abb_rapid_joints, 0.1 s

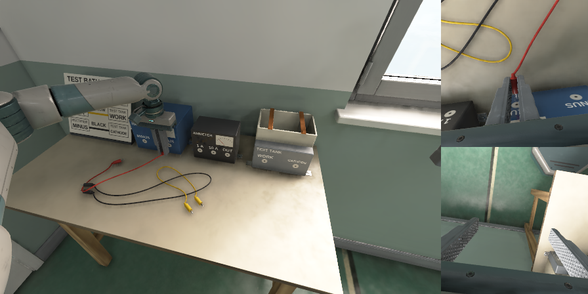R joints 107 62 -74 111 -70 115 -125, 488 -373 1114, 0 0 -100, 0 100 0, 128. L joints 90 51 -95 89 90 -85 38, 652 370 851, 0 0 -100, 1 100 0, 12. Torso joints 629. Base. Head 14 40. Camera 138 20 1364, 74 18 -65, 23 -97 0
T_ROB_R: MoveAbsJ [106.8,61.7,-73.7,111.3,-69.8,115.3,-124.8], vmax, fine, tool0;
T_ROB_R: g_MoveTo 128.0;
T_ROB_L: MoveAbsJ [90.1,51.0,-95.1,89.3,90.1,-84.9,37.7], vmax, fine, tool0;
T_ROB_L: g_MoveTo 11.5;
Set_torso [629.3];
Set_base [0.0,0.0,0.0];
Set_head [13.6,40.1];

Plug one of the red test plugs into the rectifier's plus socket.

T_ROB_L: MoveAbsJ [90.1,50.6,-95.0,88.6,90.2,-85.0,37.4], vmax, fine, tool0;
T_ROB_L: g_MoveTo 0.0;
Set_base [0.0,0.2,0.0];
